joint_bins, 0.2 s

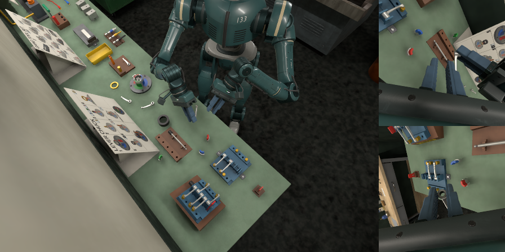R joints 58 12 -32 95 -130 93 73, 568 -24 205, 43 50 -75, -26 -73 -63, 16. L joints 60 22 -40 114 -133 96 76, 515 47 232, 59 -39 -71, 8 -85 53, 16. Torso joints 435. Base. Camera 977 170 1062, -39 -20 -90, -32 94 -7

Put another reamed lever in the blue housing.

126 120 128 116 119 124 148 0 125 122 127 124 123 127 140 37 128 128 128 128
